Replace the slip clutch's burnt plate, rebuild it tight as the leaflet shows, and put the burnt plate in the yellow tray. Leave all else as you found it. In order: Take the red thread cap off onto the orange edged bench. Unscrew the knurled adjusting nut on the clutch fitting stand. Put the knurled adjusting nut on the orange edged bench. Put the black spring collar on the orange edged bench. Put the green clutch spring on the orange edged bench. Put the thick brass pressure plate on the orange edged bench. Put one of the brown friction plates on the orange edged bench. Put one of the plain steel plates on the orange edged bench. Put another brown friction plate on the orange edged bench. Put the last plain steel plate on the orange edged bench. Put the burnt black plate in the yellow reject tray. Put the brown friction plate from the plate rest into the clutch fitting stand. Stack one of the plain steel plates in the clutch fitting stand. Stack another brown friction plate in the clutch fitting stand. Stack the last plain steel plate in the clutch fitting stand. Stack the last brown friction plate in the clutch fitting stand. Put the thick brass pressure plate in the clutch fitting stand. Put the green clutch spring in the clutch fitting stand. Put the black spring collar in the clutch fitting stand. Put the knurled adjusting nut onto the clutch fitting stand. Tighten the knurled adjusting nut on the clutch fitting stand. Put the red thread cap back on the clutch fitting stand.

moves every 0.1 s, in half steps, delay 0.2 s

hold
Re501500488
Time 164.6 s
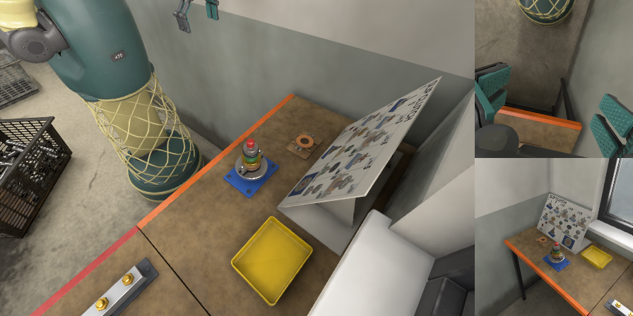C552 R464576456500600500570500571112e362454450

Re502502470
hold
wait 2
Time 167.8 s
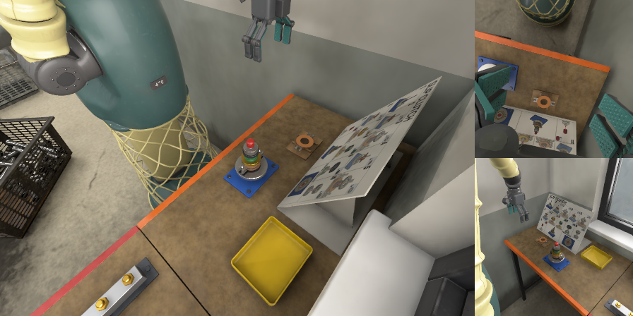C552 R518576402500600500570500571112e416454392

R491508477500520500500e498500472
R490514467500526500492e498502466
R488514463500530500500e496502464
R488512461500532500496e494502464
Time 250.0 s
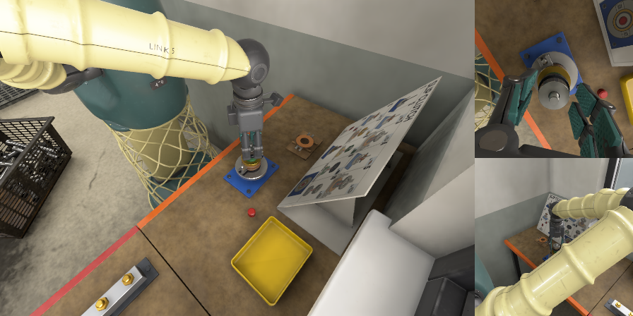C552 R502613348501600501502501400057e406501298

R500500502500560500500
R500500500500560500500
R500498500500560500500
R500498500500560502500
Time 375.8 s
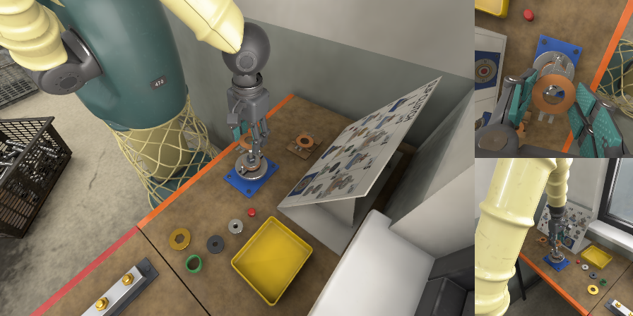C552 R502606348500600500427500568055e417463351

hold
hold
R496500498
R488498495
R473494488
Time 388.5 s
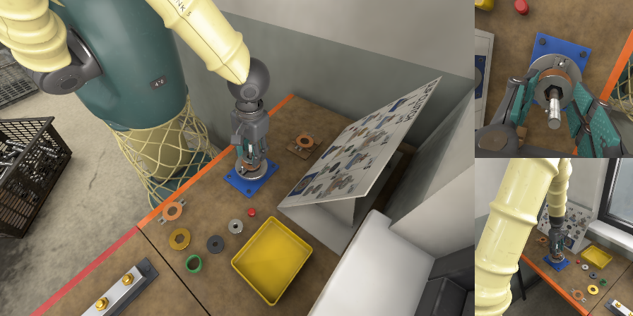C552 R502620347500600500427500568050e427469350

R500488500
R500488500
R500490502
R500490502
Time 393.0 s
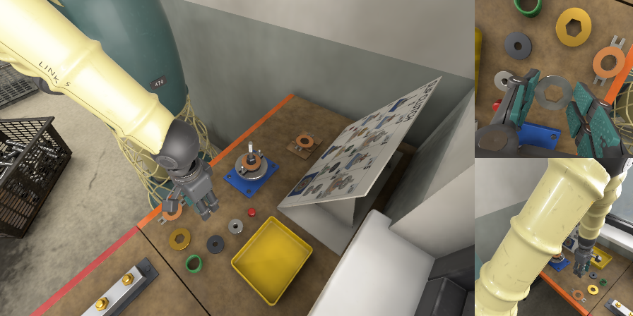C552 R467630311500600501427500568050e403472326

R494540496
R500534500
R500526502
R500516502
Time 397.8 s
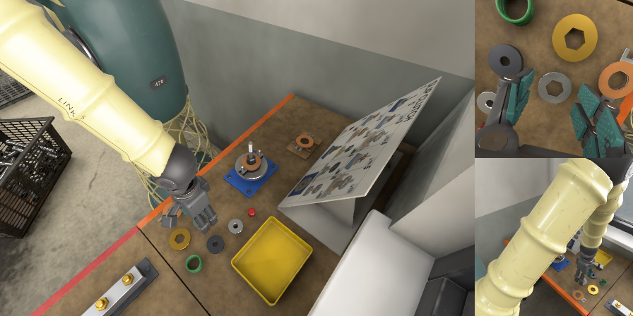C552 R466637309500600500427500568063e407475324

R528446532
R540446542
R545446551
R547448553
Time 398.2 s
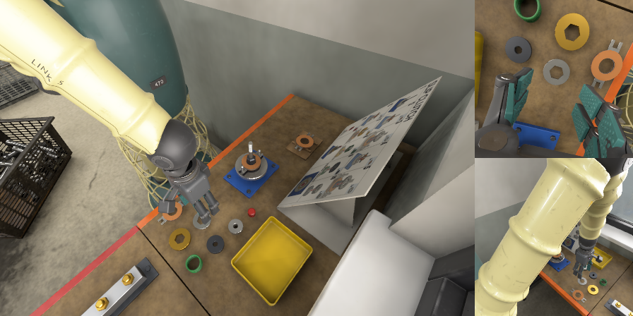C552 R470623314500600500427500568067e401468331

R549452553
R553454553502500500505
R551456553
R549458551
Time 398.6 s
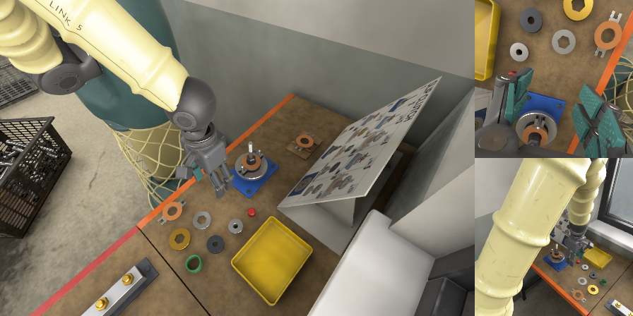C552 R481612325500600499427500568067e403464339

R547464551500500500497
R547476549
R547488551
R545498547
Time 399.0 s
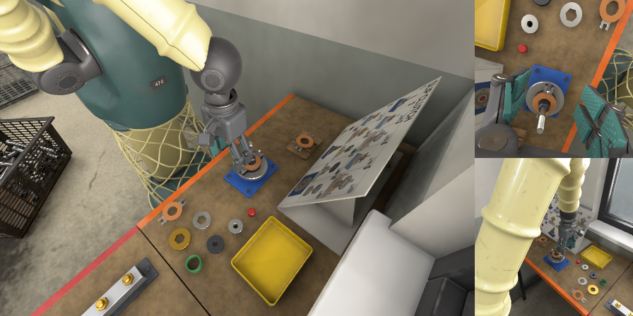C552 R492603337500600499427500568069e408461347

R542502541
R530510530
R517520517
R508528506
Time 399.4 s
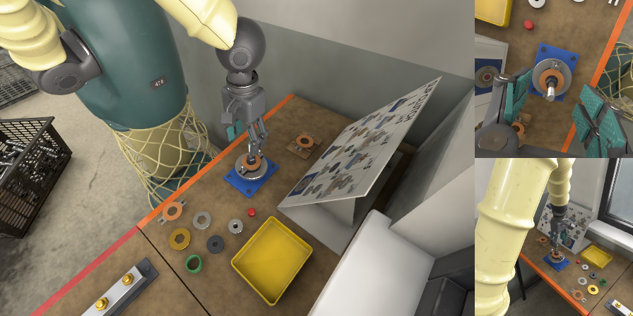C552 R501603345500600500427500568069e414462351

R502530500
R498532498
R496534500
R498534500
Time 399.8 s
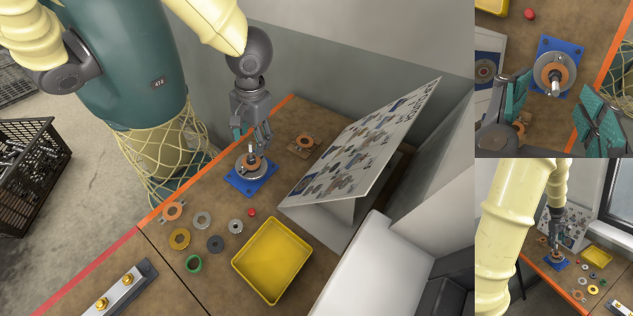C552 R503608348500600500427500568069e419465351

R500534500
R500534500
R500534500
R502534502
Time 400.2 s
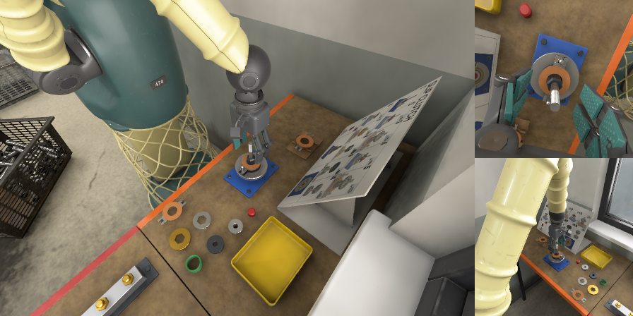C552 R503617347500600500427500568069e425468350

R502532502
R500524500
R498516500
R498508500
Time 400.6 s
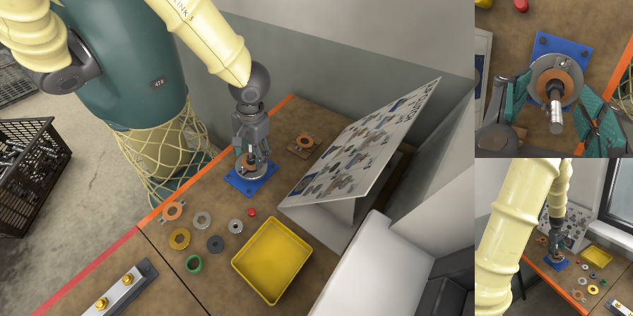C552 R503624348500600500427500568069e429471350

hold
hold
R500502500
R498504500500500500503
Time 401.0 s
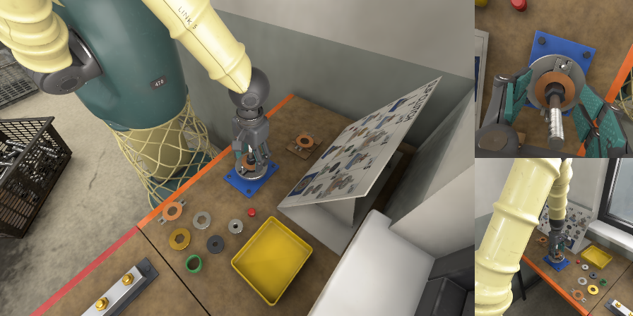C552 R503626347500600500427500568069e431472350

R498508502500500500503
R498510504500500500494
R498508504
R498506502
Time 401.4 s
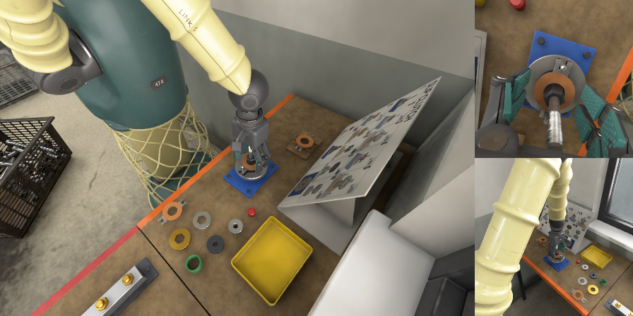C552 R502627348500600500427500568071e431472350

R498504502
hold
hold
R500500500500500500483
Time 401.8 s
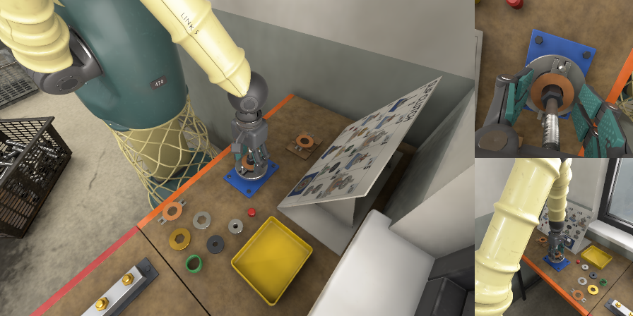C552 R502629348500600500427500568066e432473350

hold
hold
hold
hold
hold
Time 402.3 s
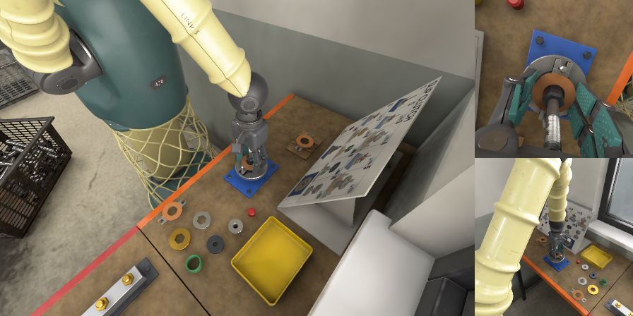C552 R502628348500600500427500568055e432473350

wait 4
R498498502
R498496502
R498494502
R498492504
R498490504
R498488504
R498486504
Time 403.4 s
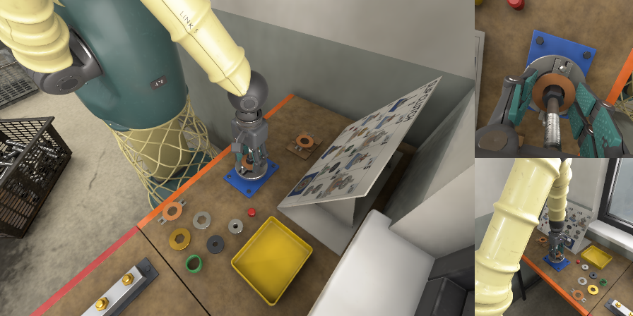C552 R502628348500600500427500568055e432472350

R498486502
R498486502
R498486502
R498488500
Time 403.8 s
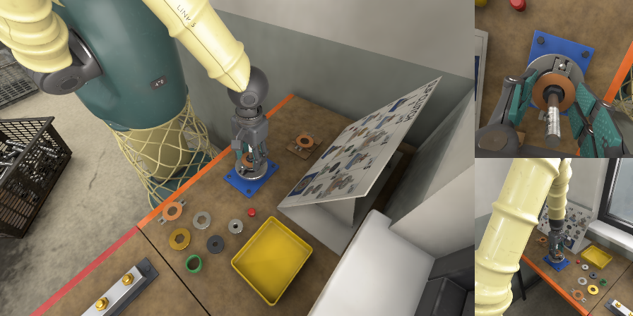C552 R502625348500600500427500568055e430471350

R498488500
R498488500
R498488500
R500488500
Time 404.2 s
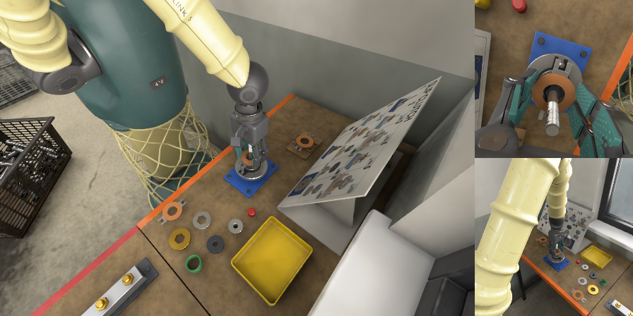C552 R502623348500600500427500568055e428470350

R502488500
R502488500
R502488500
R500488500
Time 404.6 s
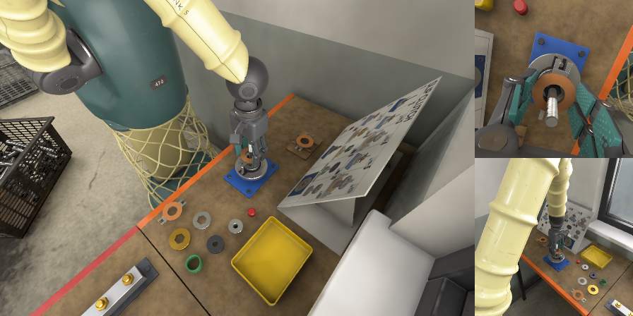C552 R502620348500600500427500568055e426469350

R500488500
R500488502
R502488502
R500488502
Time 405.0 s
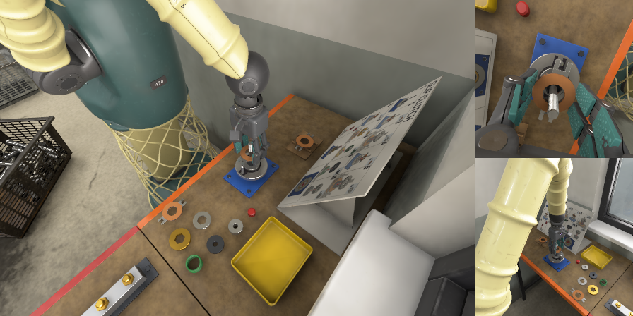C552 R502617348500600500427500568055e424468350

R500488500
R498488500
R500488500
R500488500
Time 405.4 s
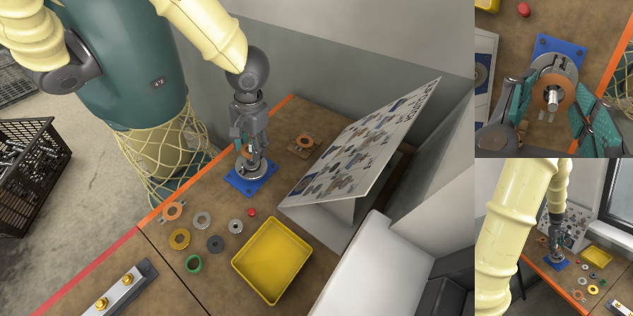C552 R502615348500600500427500568055e423467351

R500488500
R500488500
R500490500
R500490500
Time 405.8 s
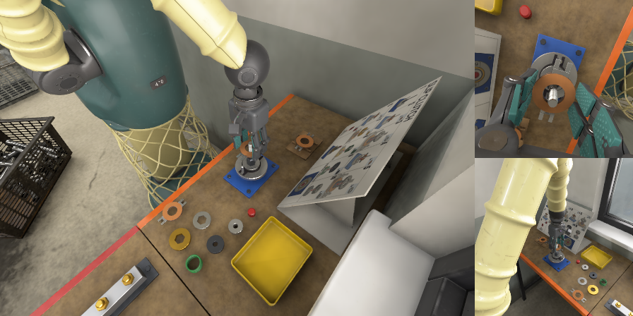C552 R502612348500600500427500568055e421466351

R500488500
R500488500
R500488502
R500488502
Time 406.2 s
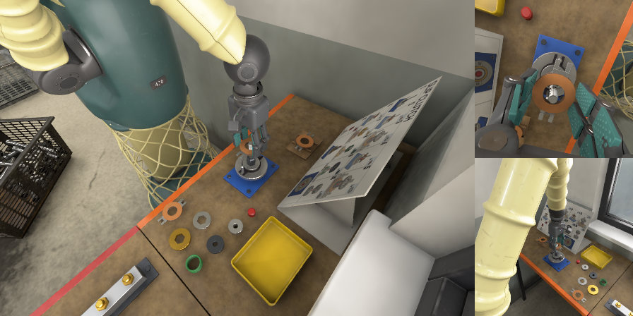C552 R502610348500600500427500568055e419465351

R500488502
R500488500
R498488500
R498488500
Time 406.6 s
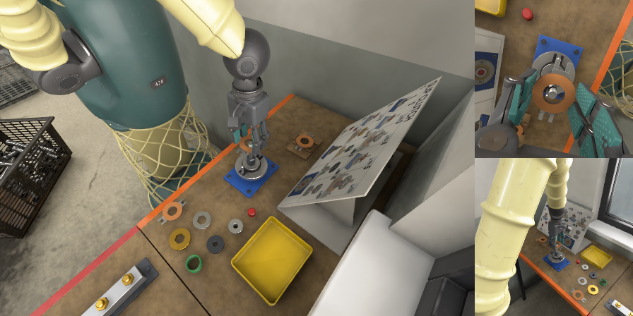C552 R502608348500600500427500568055e418464351

R500488502
R500490502
R502494500
R502496500
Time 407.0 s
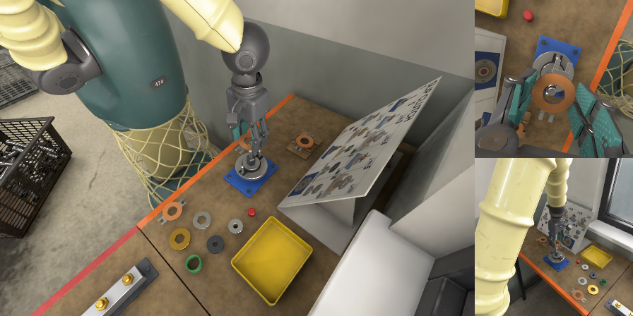C552 R502605348500600500427500568055e416463351

hold
hold
R494496498
R486496495
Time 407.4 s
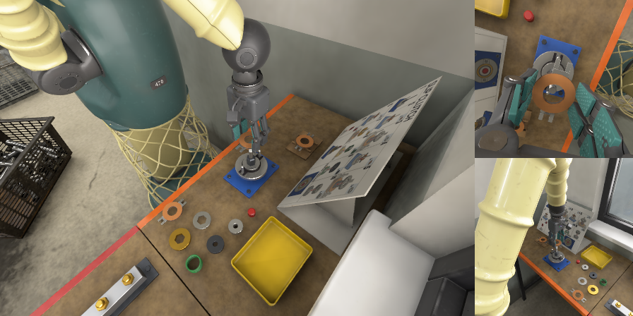C552 R502605348500600500427500568055e416463352

R473496490
R457496485
R443498483
R435506480
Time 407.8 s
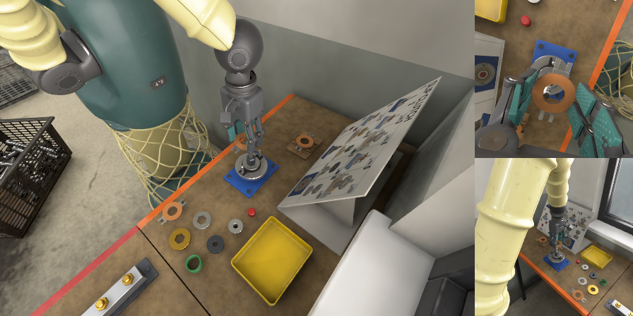C552 R496604346500600500427500568055e411461350

R437518482
R441532483
R445548481
R447562479
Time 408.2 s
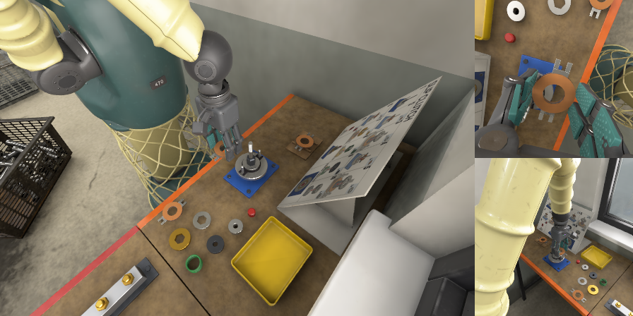C552 R484607342500600500427500568055e404460348

R449568479
R453568479
R459566484
R467562488
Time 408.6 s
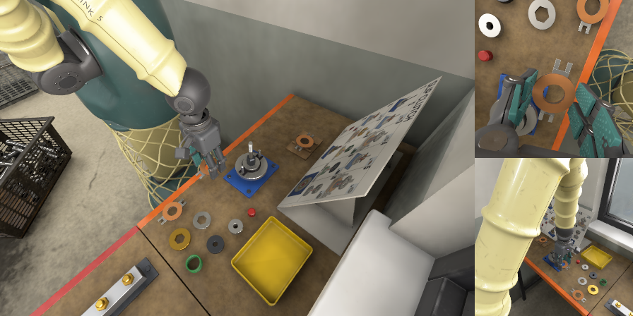C552 R472621337500600500427500568055e406462344

R476554493
R486546495
R492542500
R496536502
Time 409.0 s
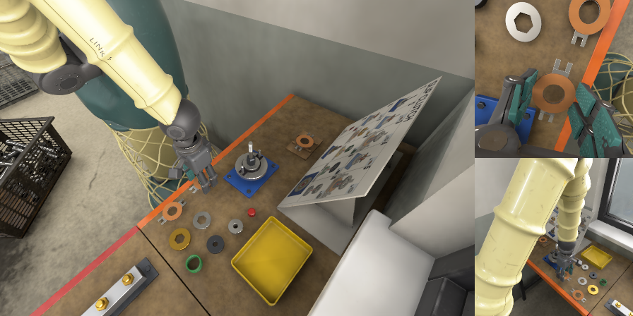C552 R466635335500600500427500568055e416468341

R498528502
R498518500
hold
hold
